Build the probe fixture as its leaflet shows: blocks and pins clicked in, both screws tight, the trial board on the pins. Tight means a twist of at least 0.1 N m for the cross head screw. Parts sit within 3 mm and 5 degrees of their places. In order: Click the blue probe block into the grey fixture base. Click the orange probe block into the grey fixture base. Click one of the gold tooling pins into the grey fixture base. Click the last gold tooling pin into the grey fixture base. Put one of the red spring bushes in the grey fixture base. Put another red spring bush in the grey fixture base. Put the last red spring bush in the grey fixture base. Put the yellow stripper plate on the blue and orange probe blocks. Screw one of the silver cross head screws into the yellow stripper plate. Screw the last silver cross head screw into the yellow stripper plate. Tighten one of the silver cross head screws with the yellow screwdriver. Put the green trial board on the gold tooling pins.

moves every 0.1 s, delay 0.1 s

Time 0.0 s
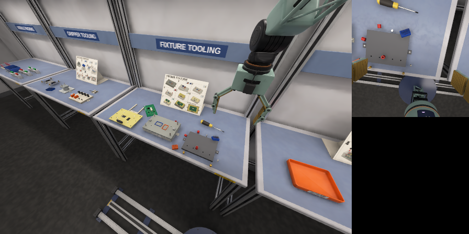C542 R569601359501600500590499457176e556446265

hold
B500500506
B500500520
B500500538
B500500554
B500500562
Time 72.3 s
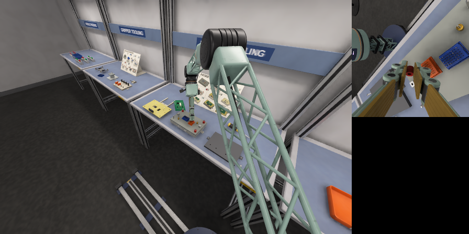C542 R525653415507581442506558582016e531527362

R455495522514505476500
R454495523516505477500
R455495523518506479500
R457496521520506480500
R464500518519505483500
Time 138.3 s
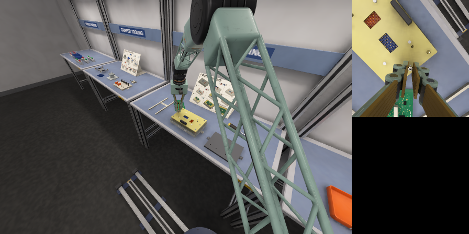C542 R502654441499600500400499499009e523504345

R500509506
R500509502
R500509500
R500508500
R500505500
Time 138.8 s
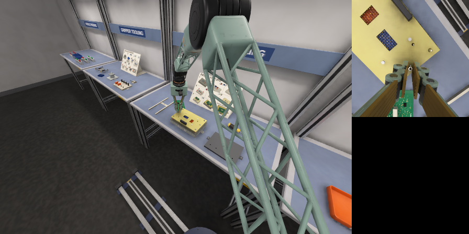C542 R502659443499600500400499499009e522507348

R500502500
hold
hold
R500503500
R500505500500503499500
R500504500500517499500
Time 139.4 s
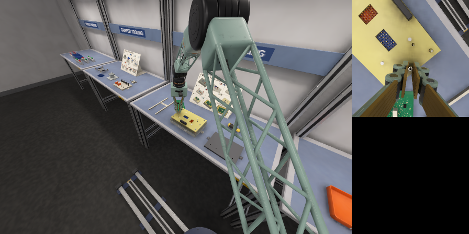C542 R502660443499600500400499499009e522508348

R500502501500532500500
R500502500500540500500
R500502500500542500500
R500502500501542500500
R501502500500542500500
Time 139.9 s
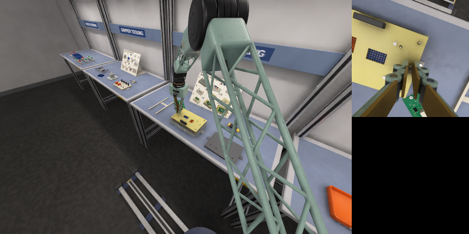C542 R502660443500600500417500556009e522508349

R500503500500542500500
R500503500500542500500
R500502499500542500500
R500502499500542500500
R500502499500543500500
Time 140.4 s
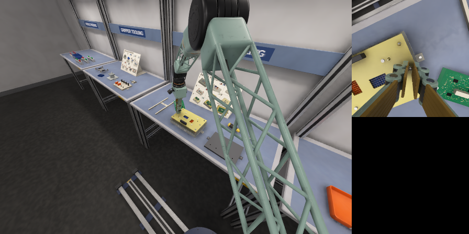C542 R502660443500600501478499597009e522508348

R500502499500542500500
R500503499499542500500
R500503499500542500500
R500503499500542500500
R499502499500542500500
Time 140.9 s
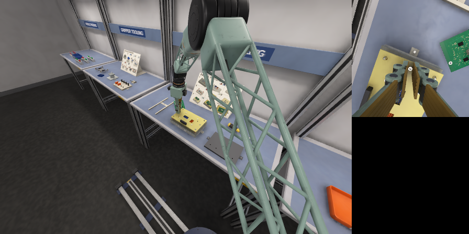C542 R502660443501600501551499586009e522508348

R499502499499542500500
R499502499499542500500
R499502499500542501500
R499502499500542501500
R499502500500542500500
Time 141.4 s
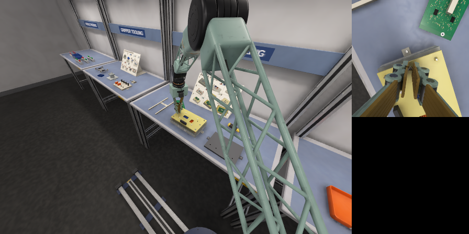C542 R502660443501600501596499528009e522508348

R499502500499542500500
R499502500500542501500
R499502500500542501500
R498502500500542500500
R498502500500542500500
